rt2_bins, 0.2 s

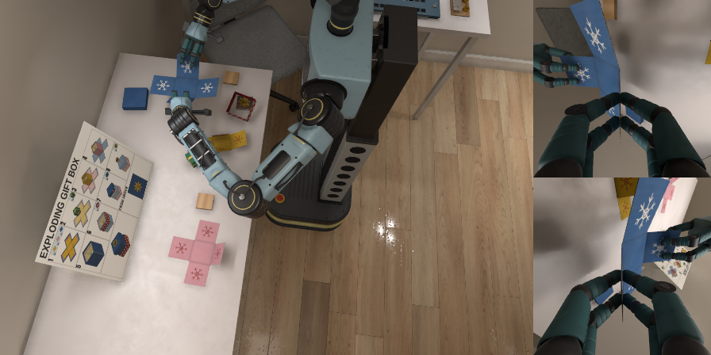R 522 -81 975, 28 74 -61, -1 64 77, 0, tips 19 -6 130, 19 6 130, -19 6 130, -19 -5 130. L 516 81 974, 31 -69 -66, -1 69 -73, 0, tips 19 3 130, 19 -9 130, -19 -8 129, -19 3 129. Base. Camera 165 760 2118, 3 -37 -93, -99 -13 2

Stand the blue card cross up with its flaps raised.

0 128 128 128 128 128 128 255 128 128 128 128 128 128 128 128 128 128 128 128 128 125 130 149 128 128 255 128 128 128 128 128 128 128 128 128 128 128 128 128 128 128
